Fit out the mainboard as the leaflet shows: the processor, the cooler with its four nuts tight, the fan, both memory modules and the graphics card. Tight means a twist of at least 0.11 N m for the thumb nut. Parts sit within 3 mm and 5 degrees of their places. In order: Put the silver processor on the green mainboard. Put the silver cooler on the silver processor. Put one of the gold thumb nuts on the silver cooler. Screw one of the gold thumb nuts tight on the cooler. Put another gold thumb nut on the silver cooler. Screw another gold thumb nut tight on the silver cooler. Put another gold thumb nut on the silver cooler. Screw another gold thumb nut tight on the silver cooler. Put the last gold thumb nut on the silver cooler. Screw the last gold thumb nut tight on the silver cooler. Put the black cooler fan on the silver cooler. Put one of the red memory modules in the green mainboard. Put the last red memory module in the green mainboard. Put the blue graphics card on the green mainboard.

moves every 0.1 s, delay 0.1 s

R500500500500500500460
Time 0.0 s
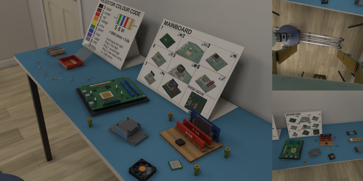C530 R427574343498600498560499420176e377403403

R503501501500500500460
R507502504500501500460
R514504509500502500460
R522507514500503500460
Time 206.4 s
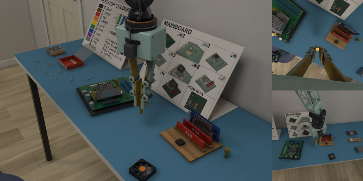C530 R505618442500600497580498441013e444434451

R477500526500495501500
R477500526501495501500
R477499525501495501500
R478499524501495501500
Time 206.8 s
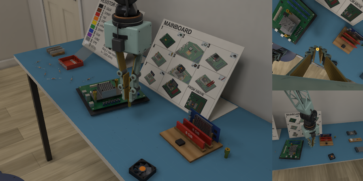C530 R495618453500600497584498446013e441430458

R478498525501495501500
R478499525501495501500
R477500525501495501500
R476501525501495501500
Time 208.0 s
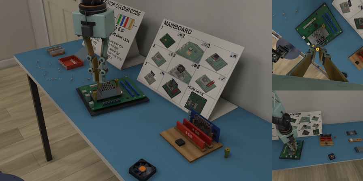C530 R467618485501600497594498465013e433422481

R478500526
R480506524
R484514519
R490520511
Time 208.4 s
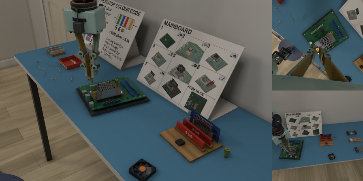C530 R458619495501600497594498465013e430421490

R495522503
R499517500
R501512499
hold
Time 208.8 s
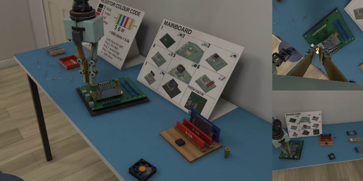C530 R456627497500600497594499465013e436427494

R500501500
hold
hold
hold
hold
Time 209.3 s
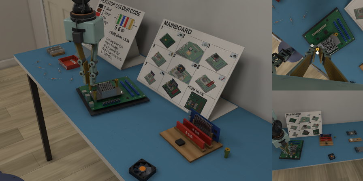C530 R456628497500600497594499465013e437429494

R500501501
hold
R501501501
hold
R501501501
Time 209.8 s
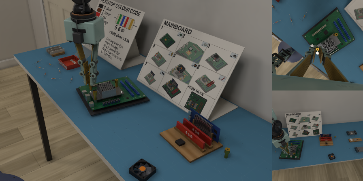C530 R457628497500600497594499465013e438429494

R500502501
R500503501
R500503500
R500502500
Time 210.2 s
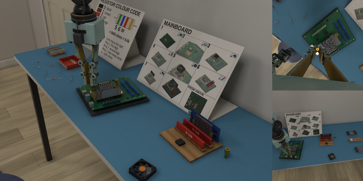C530 R457629498500600497594499465013e438430494

R500502500
R499502500
R500500500
hold
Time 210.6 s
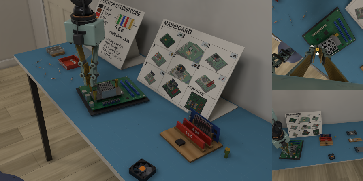C530 R456630498500600497594499465013e439430495

hold
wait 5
R499500500
hold
hold
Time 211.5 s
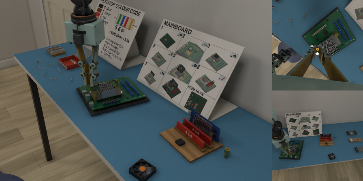C530 R457630498500600497594499465013e439430495

hold
R501501500
R500501500
R499502500
hold
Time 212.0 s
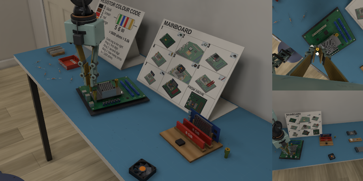C530 R457630498500600497594499465013e439430495

R500502500
hold
R500502500500500501500
hold
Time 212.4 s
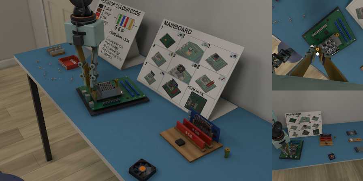C530 R456631498500600497594499465013e439431495

R500501501
R500501501
R500502501
hold
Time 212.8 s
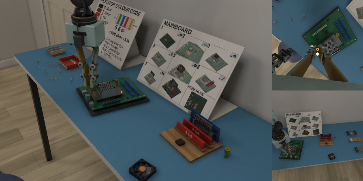C530 R456631498499600497594500465013e440431495

R500500500
hold
hold
R500500501
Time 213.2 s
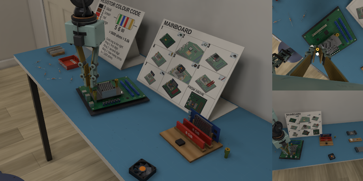C530 R456631498499600497594500465013e440431495

hold
hold
R500500501500500500493
R500500501500500500493
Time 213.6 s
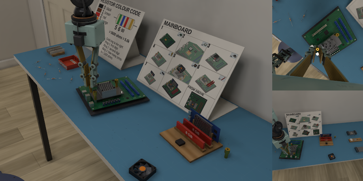C530 R456631498499600497594500465013e440431495

R500500501500500500493
hold
hold
hold
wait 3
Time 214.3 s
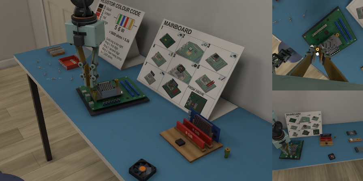C530 R456631498499600497594500465012e440431495

R500500501500503500500
R500500501500509500500
R500500501500514500500
R500500501500516500500
R500500501500516500500
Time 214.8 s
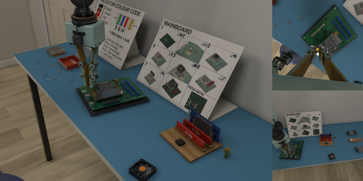C530 R456631498499600497589500455012e440431495

R500500501500516500500
R500500501500516500500
R500500501500516500500
R500500501500516500500
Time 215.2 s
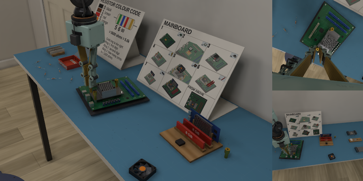C530 R456631497498600498577500436012e440431495

R500500501500516500500
R500500501500516500500
R499500501500516500500
R500500501500516500500
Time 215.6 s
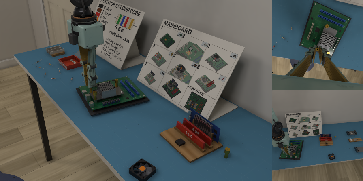C530 R456631497498600498560500420012e440431495

R500499501500516500500
R500499501499516501500
R500499501499516501500
R500500501500516500500
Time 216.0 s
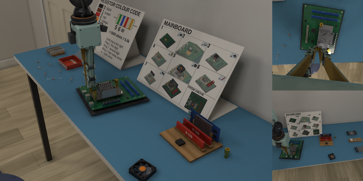C530 R456631497498600498540500408012e440431495

R500500501500516499500
R500500501500513500500
R500500501500507501500
hold
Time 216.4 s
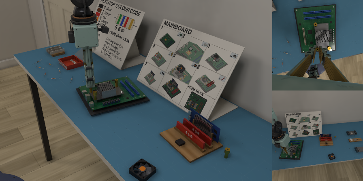C530 R456631497497600499519499402012e440431495

hold
R500500501500502500500
R500500501500514500500
R500500501500527500500
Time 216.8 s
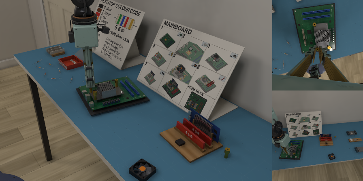C530 R456631497497600499516499401012e440431495

R500500501500535500500
R500500501500537500500
R500500501500538500500
R500500501500538500500
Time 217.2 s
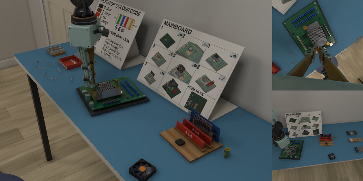C530 R455631497497600500472500404012e440431494

R501499501499537500500
R501499501499537501500
R500499501500537500500
R500499501500537500500
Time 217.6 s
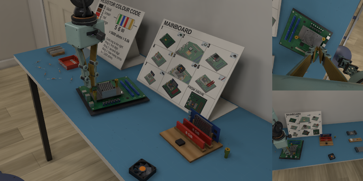C530 R455631498497600502427499432012e440431494

R500499501500537500500
R500500501499538500500
R500500501499537500500
R500500502499537500500
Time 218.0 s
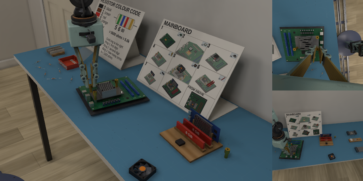C530 R455631498498600503402499479012e440431494

R500500502500537500500
R501500501500537500500
R501499500500537500500
R501499501500537500500
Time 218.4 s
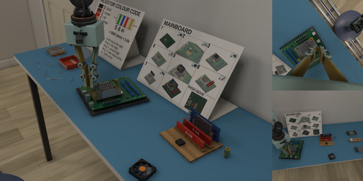C530 R455631499500600503405499532012e440431494

R500499501499537500500
R500499501499537500500
R500499501500534500500
R500499501500521500500
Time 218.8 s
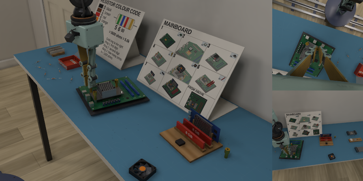C530 R455631499501600503435499576012e440431494

hold
hold
R500500500500500500515
R500500500500500500509
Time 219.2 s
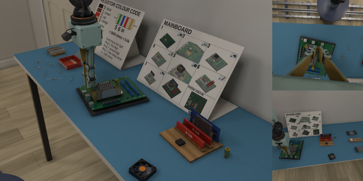C530 R456631499502600502450499587012e440431494

hold
hold
hold
hold
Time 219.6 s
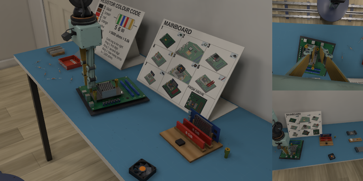C530 R455631499502600502450499587022e440431494

hold
R500500500500497500500
R500500500500484500500
R500500500500471500500
R500500500500465500500
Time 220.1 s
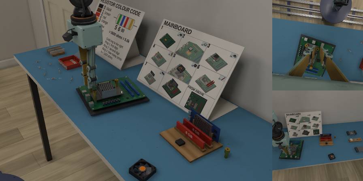C530 R455631499502600503438499578022e440431494

R500500500500464500500
R500500500500464500500
R500500501501464500500
R500500500501464500500
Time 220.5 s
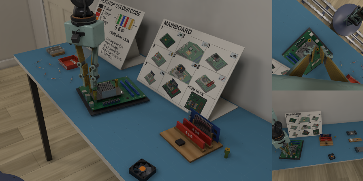C530 R455631499500600503407499536022e440431495

R501500500501464500500
R501500500500464500500
R500500500500464500500
R500500500500464501500
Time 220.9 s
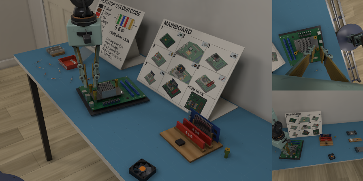C530 R455631499499600503401499484022e440431495

R500500500500464501500
R500500500501464500500
R499500500501464500500
R500500499501464500500
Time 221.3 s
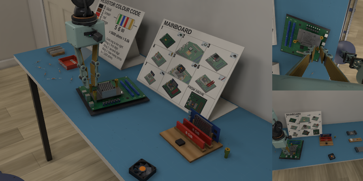C530 R455631498497600502423499437022e440431495

R500500500500464500500
R500500500500464500500
R500500500500464500500
R500500500500464500500
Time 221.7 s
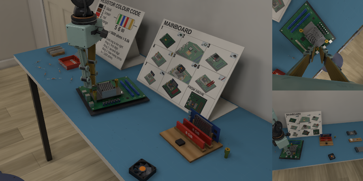C530 R455631498497600500465499406022e440431495

R500500500500464500500
R500500500500464500500
R500500500500465500500
R500500500501465501500
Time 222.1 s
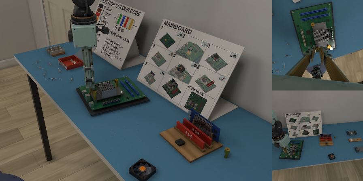C530 R455631497497600498518499402022e440431495

R500500500501470501500
R501500500500481500500
hold
R500500501500500500500
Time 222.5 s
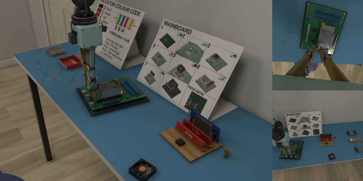C530 R456631497497600498550499414022e440432495

R500500500
hold
hold
hold
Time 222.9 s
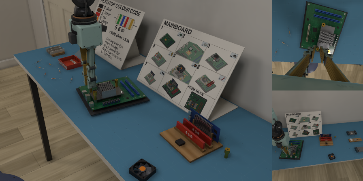C530 R456631497497600498550499413022e440431495

R500500500500500500478
hold
hold
hold
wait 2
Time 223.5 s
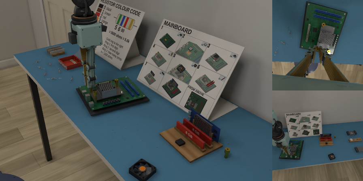C530 R456631497497600498550499413013e440431495

hold
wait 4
R500500500500506500500
R500500500500519500500
R500500500500531500500
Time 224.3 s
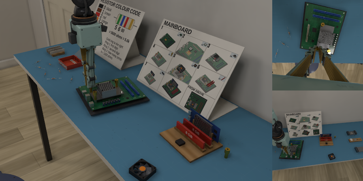C530 R456631497497600498544499410012e440431495

R500500500500535500500
R500500500500536500500
R500500500500536500500
R500500500500536500500
